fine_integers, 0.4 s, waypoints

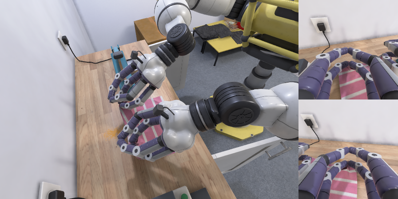R 1042 -251 986, 84 -20 -50, -23 -97 0, 0, tips 29 -6 235, 29 12 236, -29 11 235, -29 -14 236. L 1112 -73 987, 70 -51 -50, -59 -81 0, 0, tips 29 8 235, 29 -10 236, -29 -9 235, -29 15 236. Camera 1152 144 1469, -34 -51 -79, -76 64 -8
104160,-25094,98609,26109,-3128,15022,0,2948,-635,23488,2948,1204,23554,-2948,1053,23479,-2948,-1390,23576,111202,-7258,98674,23579,-7675,13630,0,2945,799,23503,2948,-1038,23579,-2948,-945,23483,-2948,1464,23554

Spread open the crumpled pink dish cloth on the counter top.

99033,-22958,101083,26083,-2945,15044,0,2948,2296,21830,2948,-3169,21078,-2948,-3073,21106,-2948,3082,21088,106049,-4991,101096,23712,-7412,13666,0,2945,-2215,21856,2948,3318,21018,-2948,3091,21112,-2948,-2969,21096
